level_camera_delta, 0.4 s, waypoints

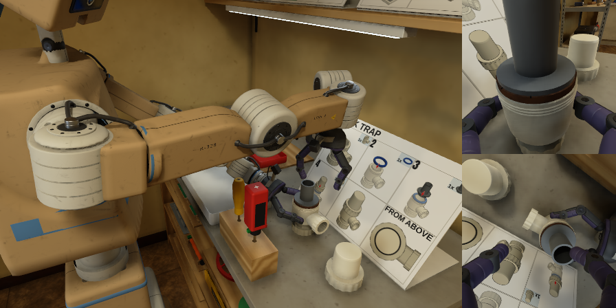R 215 434 683, 0 100 0, -81 0 58, 71, tips 0 -43 146, 0 44 146. L 199 565 719, 76 26 -60, -62 0 -78, 62, tips 0 39 145, 0 -40 147. Base. Camera 624, -1 47 88, 100 1 0

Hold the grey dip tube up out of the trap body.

R483511537500556500499t500500500i500500500 L500500500500500500485t500469491i500548482 B500500500
